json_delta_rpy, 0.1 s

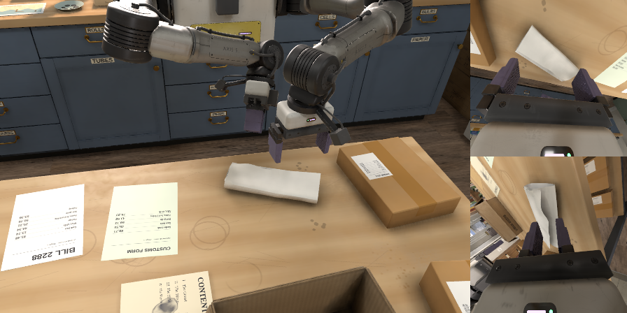R 437 7 955, 59 -25 -77, -70 31 -64, 26. L 611 58 1017, 0 0 -100, 12 -99 0, 94. Base. Camera 1201 -194 1503, -76 16 -63, 19 98 1

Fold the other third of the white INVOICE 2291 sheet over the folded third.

{"right": {"position": {"x": -5.5, "y": -9.0, "z": 9.9}, "rotation": {"roll": 0.8, "pitch": 1.5, "yaw": 0.1}, "grip": 0.71}, "left": {"position": {"x": 2.8, "y": 10.8, "z": 3.1}, "rotation": {"roll": 0.0, "pitch": 0.1, "yaw": 3.2}}}
